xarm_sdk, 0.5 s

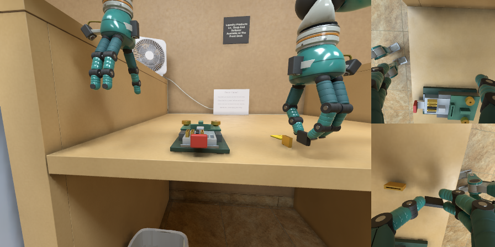R 381 -344 913, -3 2 -100, -97 23 3, 23, tips 0 -21 145, 12 17 145, -12 23 147. L 561 -4 1001, 0 0 -100, 90 -43 0, 126, tips 0 75 145, 12 -74 147, -12 -74 147. Head -18 8. Camera 183 -29 964, 94 -31 -14, -31 -95 0
right.set_servo_cartesian([380.7, -343.6, 913.0, 178.2, 0.5, -103.0])
right.set_gripper_position(156)
right.move_thumb(0.0, -20.7, 145.0)
right.move_index(11.5, 16.6, 145.3)
right.move_middle(-11.5, 22.7, 146.6)
left.set_servo_cartesian([560.8, -3.7, 1001.3, -179.9, 0.3, 64.8])
left.set_gripper_position(850)
left.move_thumb(0.0, 75.1, 145.4)
left.move_index(11.5, -74.1, 146.5)
left.move_middle(-11.5, -74.1, 146.5)
head.move(-18.3, 8.1)

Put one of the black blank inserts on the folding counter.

right.set_servo_cartesian([376.6, -349.5, 890.2, 178.1, 0.3, -103.0])
right.set_gripper_position(57)
right.move_thumb(0.0, -15.6, 143.7)
right.move_middle(-11.5, 14.6, 144.6)
left.set_servo_cartesian([561.1, -3.5, 1001.3, -179.9, 0.2, 64.8])
